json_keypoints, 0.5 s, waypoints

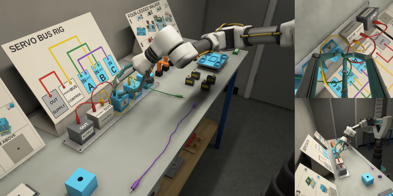R 690 44 99, 63 22 -74, 70 24 67, 13, tips 0 -17 200, 6 5 195, -10 10 197. Base. Camera 214 674 610, 39 -72 -57, -88 -47 -1
{"arm": {"points": [613.9, 17.3, 188.6, 677.8, 40.0, 88.2, 701.2, 48.0, 110.5], "thumb": [0.0, -17.3, 199.7], "index": [5.8, 5.3, 195.5], "middle": [-9.8, 10.0, 196.9]}, "base": [0.0, 0.0, 0.000]}

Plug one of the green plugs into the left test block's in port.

{"arm": {"points": [617.0, 18.6, 185.0, 684.4, 42.1, 88.0, 698.6, 47.0, 101.1], "thumb": [0.0, -17.2, 199.7], "index": [-4.3, -4.8, 190.4], "middle": [-0.5, 2.3, 193.3]}, "base": [-0.1, -0.1, 0.000]}
